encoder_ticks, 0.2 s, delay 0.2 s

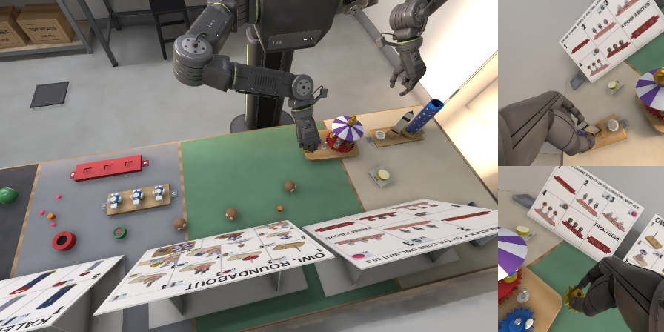R joints 96 36 -108 119 -133 65 -78, 502 -46 85, 2 20 -98, 100 -2 1, 5, tips 13 26 105, 13 51 105, 6 38 55, -8 35 49, -18 35 44. L joints 148 60 -139 139 72 -74 88, 422 249 200, -2 6 -100, -97 -25 0, 16, tips 13 -19 104, 12 -59 105, 6 -37 62, -9 -34 55, -18 -33 50. Torso joints 633. Base. Camera 881 -360 726, -48 14 -87, 23 97 3
3138,2455,822,3398,530,2791,1155,5,13,26,105,13,51,105,6,38,55,-8,35,49,-18,35,44,3736,2735,462,3630,2865,1203,3053,16,13,-19,104,12,-59,105,6,-37,62,-9,-34,55,-18,-33,50,633,0,0,2048

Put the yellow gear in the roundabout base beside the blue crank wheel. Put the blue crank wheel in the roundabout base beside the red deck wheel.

3126,2349,836,3379,531,2847,1223,0,14,34,102,14,44,103,6,38,54,-8,34,49,-18,35,44,3744,2762,452,3626,2857,1192,3035,16,13,-19,104,12,-59,105,5,-37,63,-9,-34,56,-18,-33,50,633,0,0,2048
